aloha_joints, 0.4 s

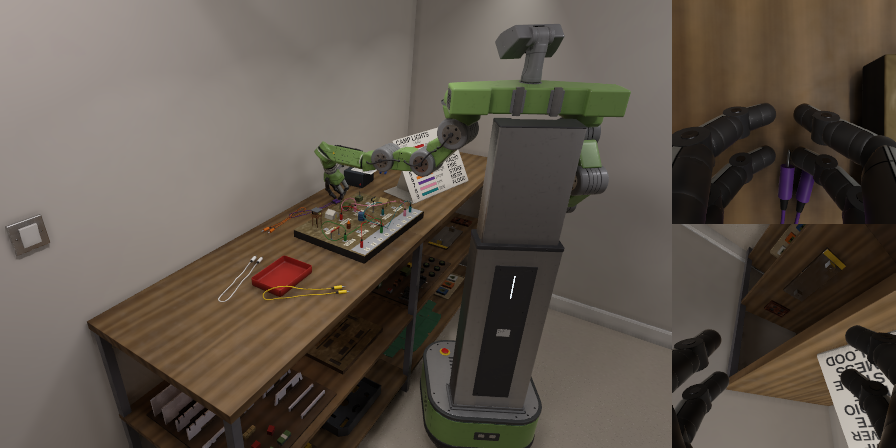R joints -11 -40 70 94 34 -108 -54, 499 -115 129, 57 10 -82, -17 99 0, 90, tips 18 -53 147, 18 53 147, -18 53 147, -18 -53 147. L joints 58 39 31 19 58 -110 33, 467 639 24, 32 -22 -92, -55 -83 0, 12, tips 19 14 146, 18 -14 146, -18 -14 147, -18 14 146. Torso joints 726. Base. Camera -1530 496 921, 88 7 -47, 8 -100 0
[1.016, 0.684, 0.539, 0.333, 1.012, -1.914, 0.584, 0.10, 0.019, 0.014, 0.146, 0.018, -0.014, 0.146, -0.018, -0.014, 0.147, -0.018, 0.014, 0.146, -0.198, -0.696, 1.216, 1.641, 0.587, -1.876, -0.948, 0.71, 0.018, -0.053, 0.147, 0.018, 0.053, 0.147, -0.018, 0.053, 0.147, -0.018, -0.053, 0.147, 0.726, 0.000, 0.000, 0.000]

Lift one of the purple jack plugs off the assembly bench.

[1.016, 0.694, 0.513, 0.334, 1.001, -1.891, 0.566, 0.10, 0.019, 0.014, 0.146, 0.018, -0.014, 0.146, -0.018, -0.014, 0.146, -0.018, 0.014, 0.146, -0.200, -0.693, 1.216, 1.637, 0.585, -1.877, -0.946, 0.72, 0.018, -0.053, 0.147, 0.018, 0.054, 0.146, -0.018, 0.054, 0.146, -0.018, -0.054, 0.146, 0.726, 0.000, 0.000, 0.000]
